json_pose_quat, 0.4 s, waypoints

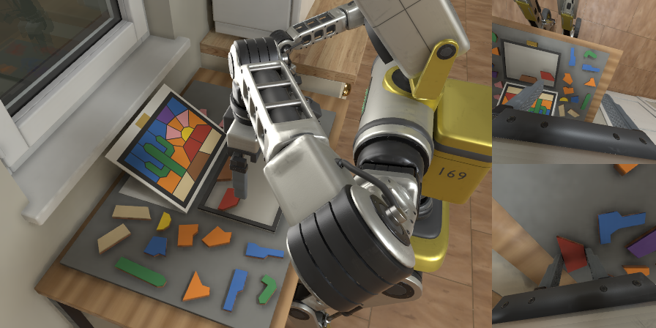R 366 -324 30, 0 0 -100, 42 91 0, 43. L 269 211 330, 0 0 -100, 0 100 0, 110. Base. Camera 132 637 839, 22 -63 -75, -94 -33 0
{"right": {"position": [0.366, -0.324, 0.030], "rotation": [0.002, -0.213, -0.977, 0.000], "gripper": 0.043}, "left": {"position": [0.269, 0.211, 0.330], "rotation": [0.000, 0.000, -1.000, 0.000], "gripper": 0.110}, "base": [0.000, 0.000, 0.000]}

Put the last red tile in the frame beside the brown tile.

{"right": {"position": [0.366, -0.324, 0.038], "rotation": [0.001, -0.215, -0.977, 0.003], "gripper": 0.037}, "base": [-0.001, 0.000, 0.000]}
